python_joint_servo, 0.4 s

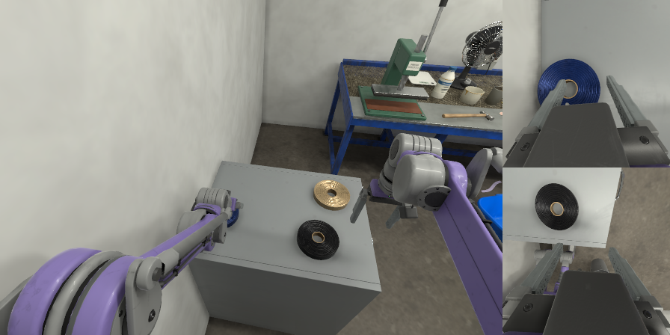R joints 7 10 89 1 80 -7, 453 -233 220, 0 0 -100, 0 -100 0, 80. L joints 1 18 125 1 44 -1, 547 183 71, 58 0 -81, 0 -100 0, 70. Torso joints 205. Camera 42 15 774, 70 13 -70, 18 -98 0
right.servo_j([0.120, 0.169, 1.557, 0.022, 1.389, -0.122])
right.gripper.move(0.080)
left.servo_j([0.014, 0.307, 2.189, 0.015, 0.764, -0.019])
left.gripper.move(0.070)
torso.move(0.205)

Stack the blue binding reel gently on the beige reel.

left.servo_j([0.015, 0.323, 2.209, 0.017, 0.764, -0.022])
